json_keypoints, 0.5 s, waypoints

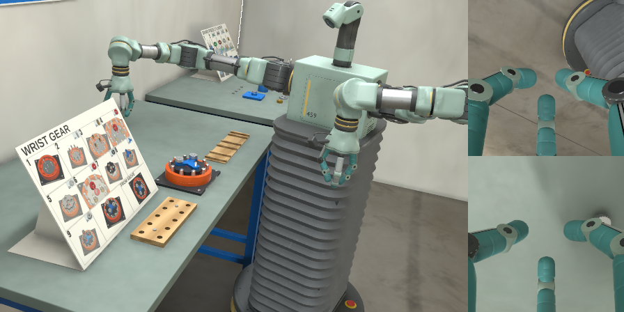R 349 -682 90, 0 1 -100, -60 -80 -1, 38, tips 0 -27 146, 23 14 146, -23 14 147. L 409 165 141, 0 0 -100, -16 -99 0, 21, tips 0 18 146, 16 -9 147, -16 -9 147. Base. Camera 1569 496 676, -80 -45 -39, -52 84 11
{"right": {"points": [348.5, -682.7, 210.1, 365.8, -658.5, 90.3, 331.3, -704.9, 89.9], "thumb": [0.0, -27.0, 146.5], "index": [23.2, 13.7, 146.2], "middle": [-23.0, 13.8, 146.6]}, "left": {"points": [409.0, 164.7, 260.9, 405.8, 144.6, 140.9, 412.3, 185.1, 140.9], "thumb": [0.0, 18.4, 146.3], "index": [16.0, -9.4, 146.6], "middle": [-16.3, -8.9, 146.6]}, "base": [0.0, 0.0, 0.000]}

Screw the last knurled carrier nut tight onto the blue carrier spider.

{"right": {"points": [322.1, -759.0, 181.6, 332.8, -732.0, 61.7, 311.3, -785.5, 61.6], "thumb": [0.0, -27.2, 146.9], "index": [23.4, 13.0, 146.1], "middle": [-23.2, 14.2, 146.7]}, "left": {"points": [408.6, 165.0, 260.7, 405.8, 144.7, 140.6, 412.4, 185.7, 140.7], "thumb": [0.0, 18.0, 146.2], "index": [16.0, -9.4, 146.1], "middle": [-16.8, -9.3, 146.4]}, "base": [0.0, -0.1, 0.000]}
